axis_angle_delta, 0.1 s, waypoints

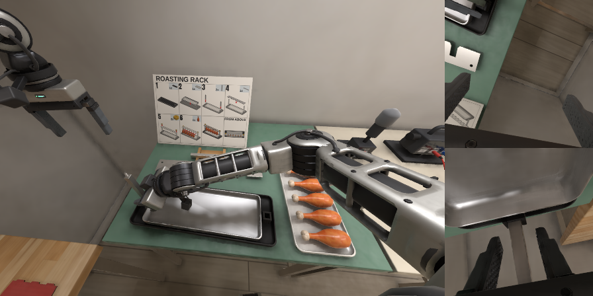R 356 229 61, 16 75 -64, -98 21 0, 40. L 450 337 251, 0 0 -100, 0 100 0, 110. Base. Head -4 46. Camera 120 -6 498, 69 -5 -72, -7 -100 0

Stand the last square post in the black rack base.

right position: -0.2 -1.2 1.1; rotation: 0.84 0.46 -0.29 0.6
left position: 0.0 0.0 0.1
base: 0.0 0.0 0.0
head: 0.6 -1.1
